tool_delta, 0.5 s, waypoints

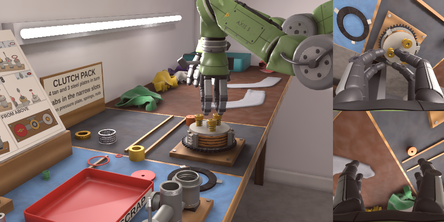R 145 250 1173, 0 100 0, -81 0 -59, 126, tips 18 -74 147, 18 74 146, -18 74 146, -18 -74 147. L 116 260 855, 0 100 0, -3 0 100, 19, tips 18 19 144, 18 -16 144, -18 -16 144, -18 16 144. Base. Camera 391, 0 29 96, 100 1 0

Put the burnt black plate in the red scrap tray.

R500501500500500500500t500500500i500500500m500499501r500500500 L584404503501500387511t500504502i500493502m500493502r500507502
